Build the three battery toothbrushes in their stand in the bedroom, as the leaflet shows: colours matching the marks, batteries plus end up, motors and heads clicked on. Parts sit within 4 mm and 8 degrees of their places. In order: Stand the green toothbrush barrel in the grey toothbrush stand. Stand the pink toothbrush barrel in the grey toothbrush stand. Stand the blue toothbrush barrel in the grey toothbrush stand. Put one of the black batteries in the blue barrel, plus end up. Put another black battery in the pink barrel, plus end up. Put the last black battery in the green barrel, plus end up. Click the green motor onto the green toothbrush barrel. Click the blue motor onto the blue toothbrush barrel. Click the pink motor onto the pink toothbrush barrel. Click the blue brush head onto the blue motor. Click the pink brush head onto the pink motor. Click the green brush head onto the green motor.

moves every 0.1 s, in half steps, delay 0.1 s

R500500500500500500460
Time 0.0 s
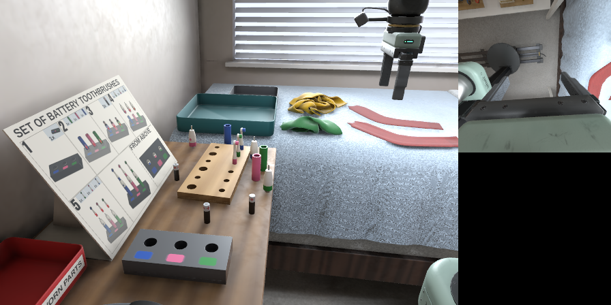C525 R591552438501600501517499598110e597468352

R493502504500500500460
R483508506500500500460
R466514513500500500461
R452518520
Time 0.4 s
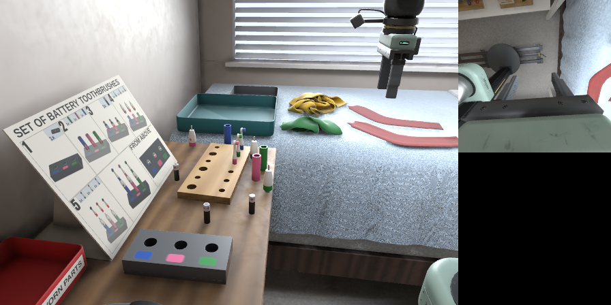C525 R587553440501600500517499598042e596469354

R434524529
R418534533
R411540536
R409542537
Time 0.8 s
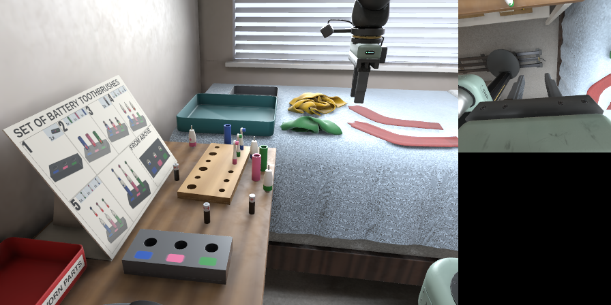C525 R570560447501600500517499598042e589472364

R407542538
R406542536
R405540539
R406538541
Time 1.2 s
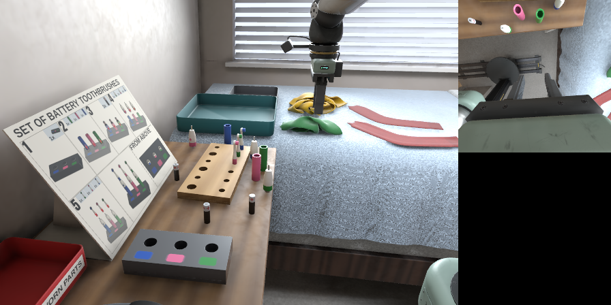C525 R549569455501600500517500598042e579479376

R411540541
R413542540
R422540533
R438536524
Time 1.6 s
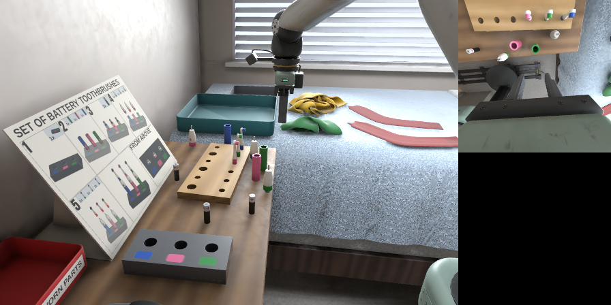C525 R528579463501600500517500598042e567490386

R457530517
R474526511
R488522504
R496516502
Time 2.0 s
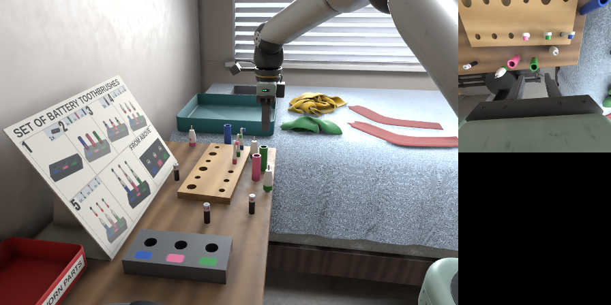C525 R523584465501600501517499598042e563495390

R500512500
R502508499
R502504499
R500502500
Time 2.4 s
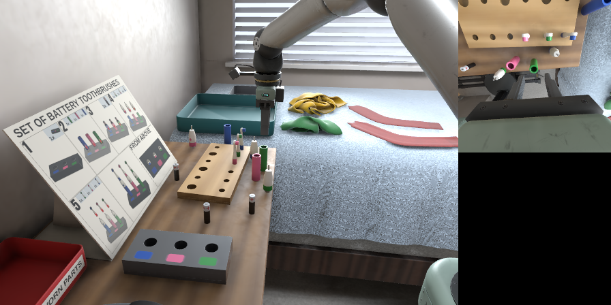C525 R523586465501600501517499598042e563496390

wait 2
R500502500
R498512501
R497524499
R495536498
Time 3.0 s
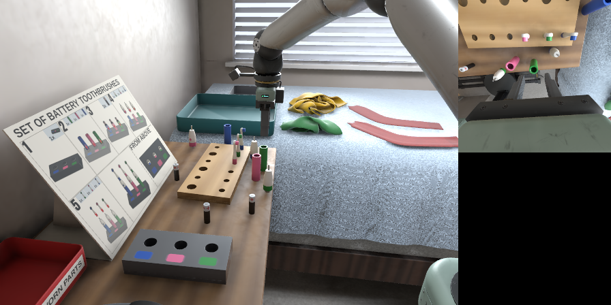C525 R523589465501600501517499598042e562497391

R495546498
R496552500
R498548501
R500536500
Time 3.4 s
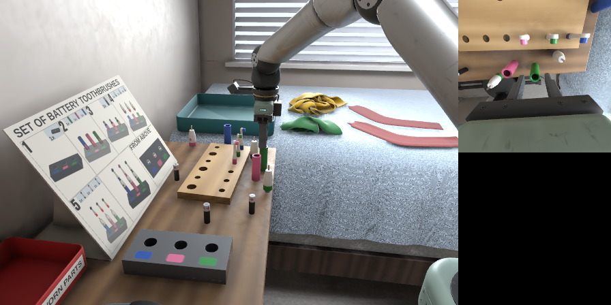C525 R522598465501600501517499598042e560500393

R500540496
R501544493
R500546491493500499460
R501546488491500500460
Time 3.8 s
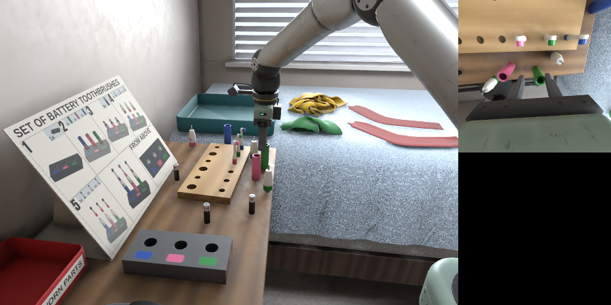C525 R522598467501600505517495598042e560500393

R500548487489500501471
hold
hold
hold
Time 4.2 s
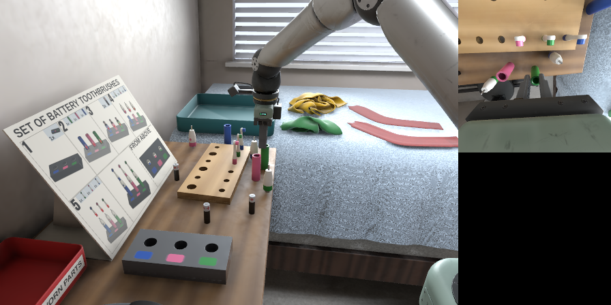C525 R522598467500600505517495598017e560500393

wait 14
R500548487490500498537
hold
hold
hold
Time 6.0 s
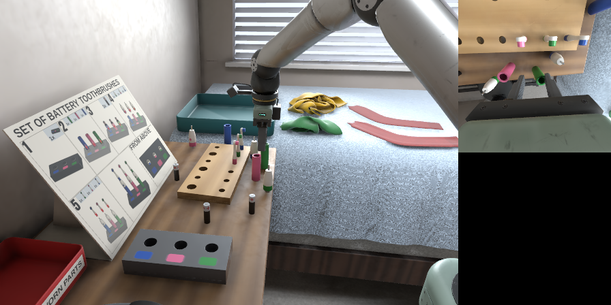C525 R522599467500600506517494598056e560500393

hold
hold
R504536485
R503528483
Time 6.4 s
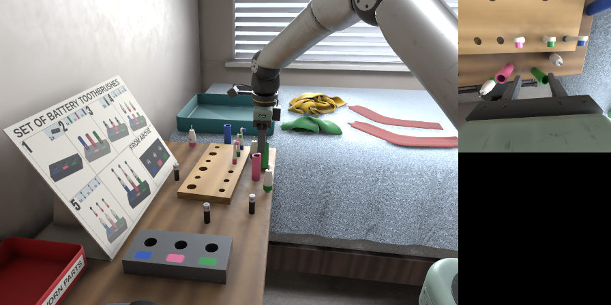C525 R522599467500600507517493598056e560500393

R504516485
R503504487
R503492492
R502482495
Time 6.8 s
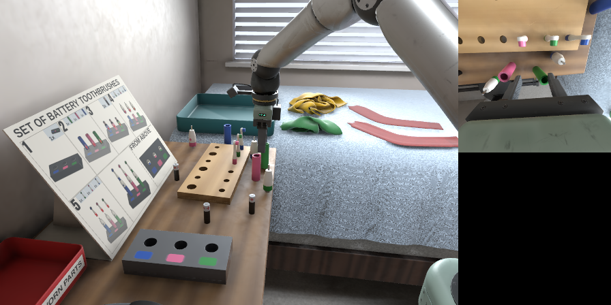C525 R522598465501600502517498598054e560499392

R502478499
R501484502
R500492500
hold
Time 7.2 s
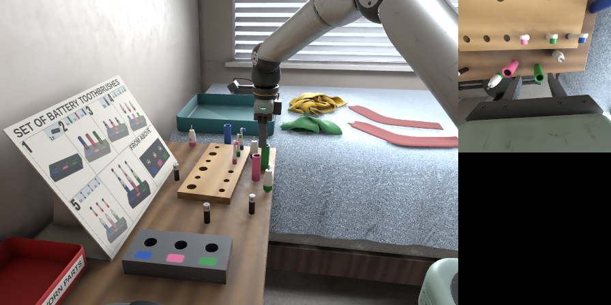C525 R522594465501600501517499598054e561498392

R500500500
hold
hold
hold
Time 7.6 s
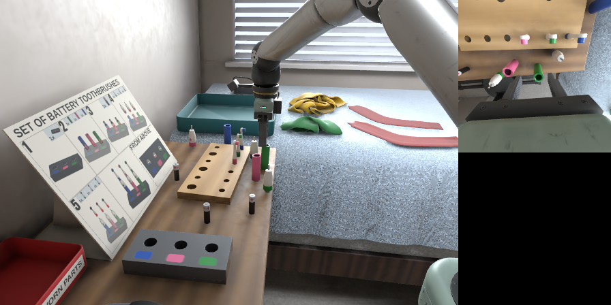C525 R522594465501600501517499598054e561498392

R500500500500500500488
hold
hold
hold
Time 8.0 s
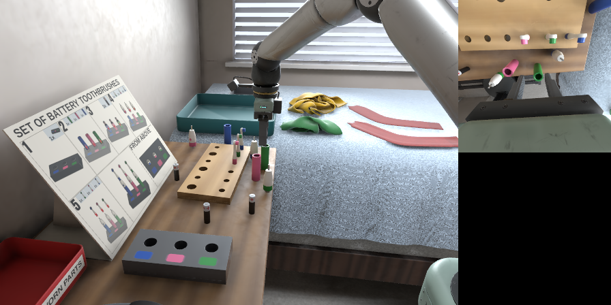C525 R522594465501600501517499598042e561498392

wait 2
R504502503
R505502506
R506502508
R505502506
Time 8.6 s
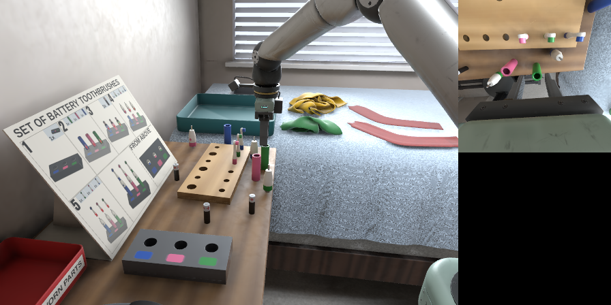C525 R523594466501600501517499598042e562499393

R503500505
R503500505
hold
hold
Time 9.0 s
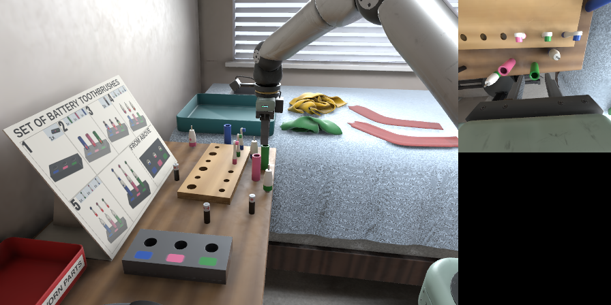C525 R524594467501600501517499598042e562499393

hold
R499512498
R499522498
R500532500
R500536500
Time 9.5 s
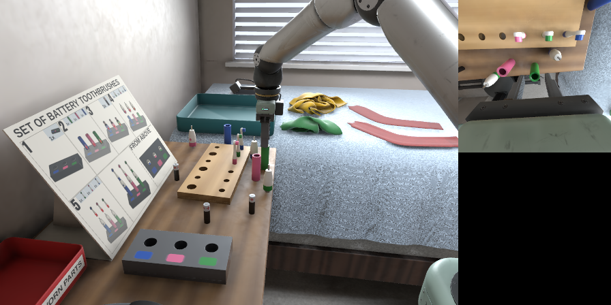C525 R524597467501600501517499598042e561501394

R500530500
R499520498
R500514500
R501510502
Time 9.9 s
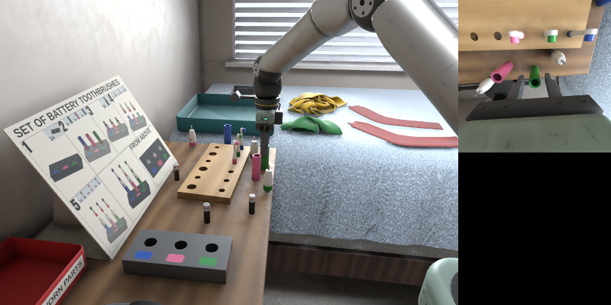C525 R524603467501600501517499598042e560503396

hold
hold
R499500498500500500460
R500500500500500500460
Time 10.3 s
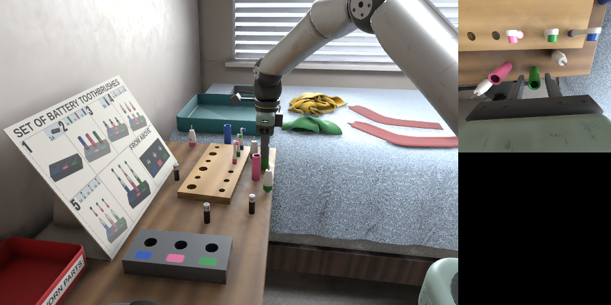C525 R524604467501600501517499598028e560503396

R500500500500500500472
hold
hold
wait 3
R500490500
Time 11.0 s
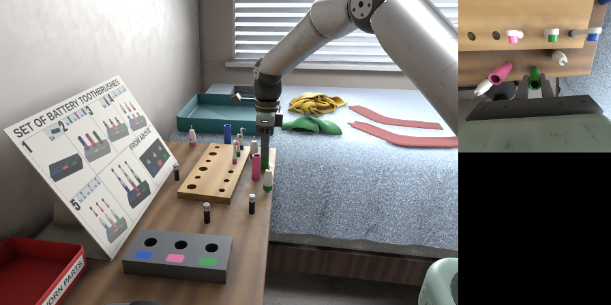C525 R524604467501600501517499598023e560503396

R500478500
R499460498
R496444496
R492426484
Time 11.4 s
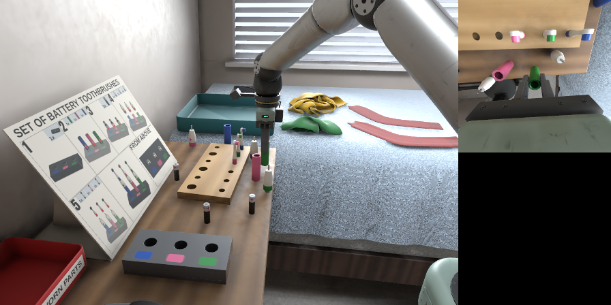C525 R524597467501600501517499598023e562499393

R489418470
R481428445
R470448423
R464470411
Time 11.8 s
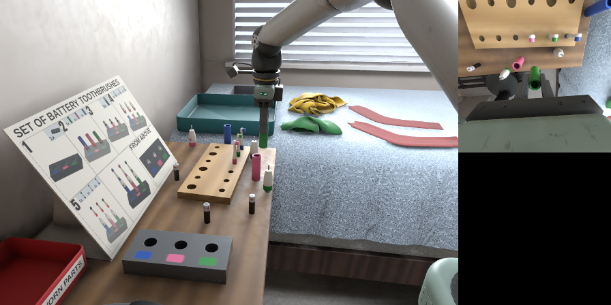C525 R519580455501600501517499598023e563489383

R463490404
R463502400
R464506402
R465508404
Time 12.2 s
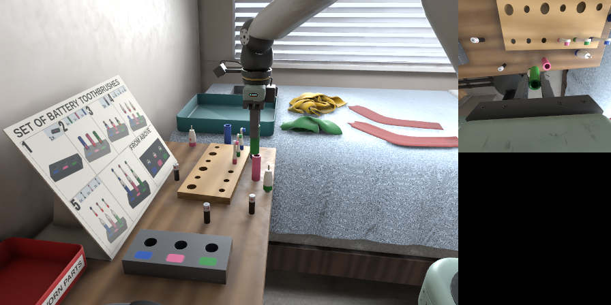C525 R513579436501600501517499598023e564482370

R463510404
R464512402
R464512402
R464510402
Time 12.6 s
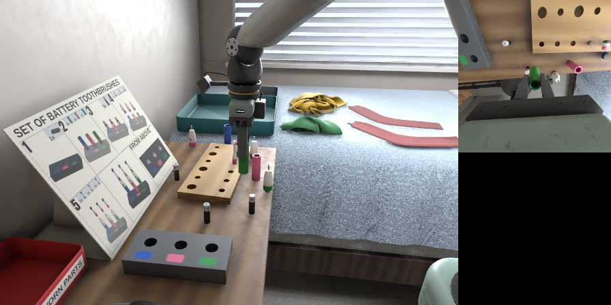C525 R504582411501600501517499598023e564478360

R463512404
R462514403
R462516403
R465516408
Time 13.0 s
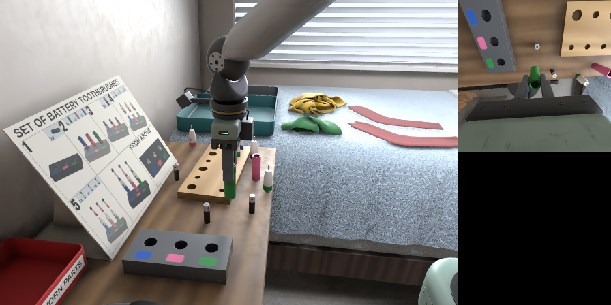C525 R497585392501600501517499598023e562477353

R467518418
R475520432
R481522449
R489520470
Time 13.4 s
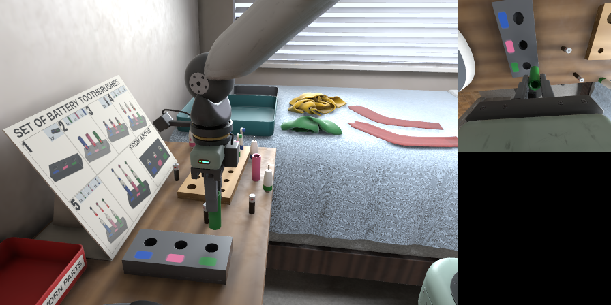C525 R490590374501600501517499598023e559477348

R495518485
R497514495
R500512500
R501508502
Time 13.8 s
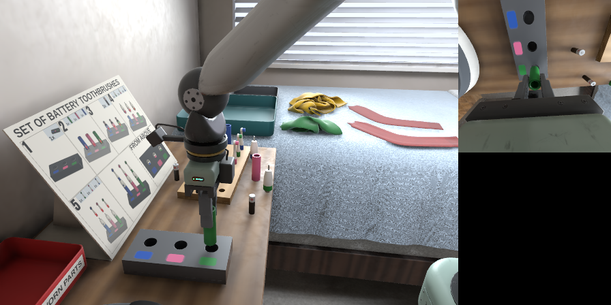C525 R489593372501600501517499598023e557478348

R500506500
hold
hold
hold
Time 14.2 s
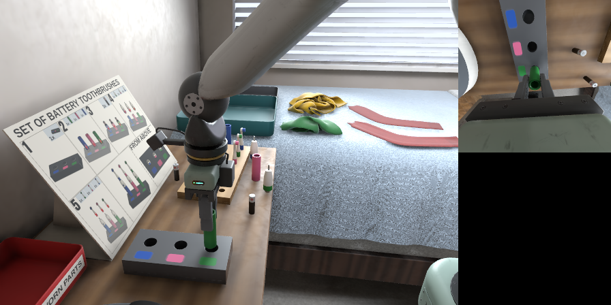C525 R490594372501600501517499598023e556479348

R503504501
R503508501
R503510501
R500512500
R499518498
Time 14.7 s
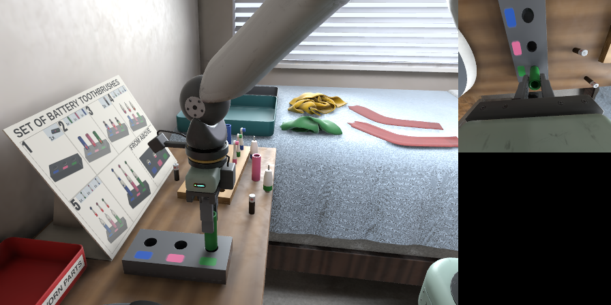C525 R490596372501600501517499598023e555479349

R497522499
R498520501
R499518503
R499518503
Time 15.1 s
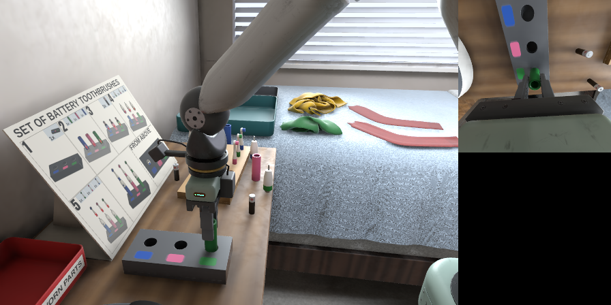C525 R490599372501600500517499598023e553481350

R498520501
hold
hold
hold
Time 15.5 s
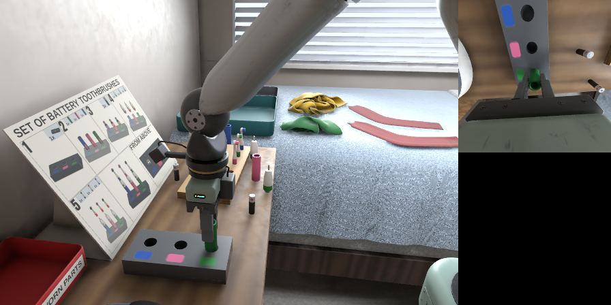C525 R490600372501600500517499598023e553481350

R501510502
R501504502
R501500502
R501496502
hold
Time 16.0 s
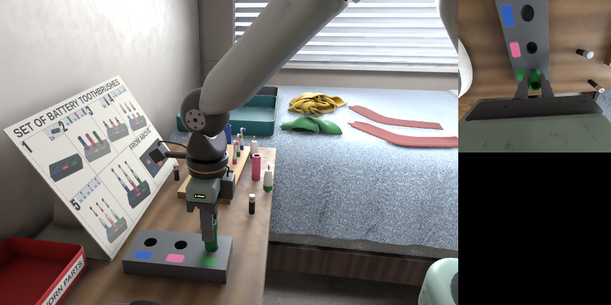C525 R490600373501600501517499598023e554481350

hold
hold
R502500499
R502502499
R502504499
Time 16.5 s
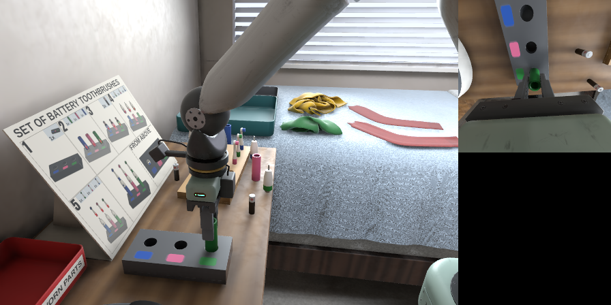C525 R490599373501600501517499598023e554480349

R500508500
R500510500
R500512500
R500516500
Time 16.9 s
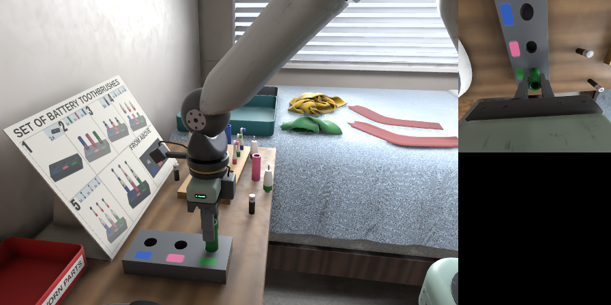C525 R490600372501600501517499598023e553481350

R500518500
hold
hold
hold
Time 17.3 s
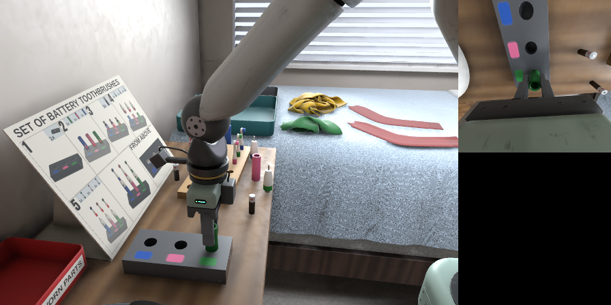C525 R490602372501600501517499598023e552481350

hold
R500500500500500500519
hold
hold
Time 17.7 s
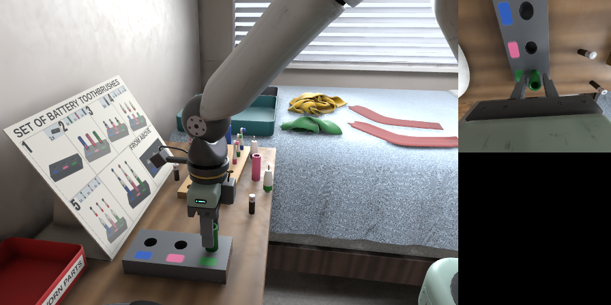C525 R490602372501600501517499598042e552481350

hold
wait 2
R500488500
R500476500
R500458500
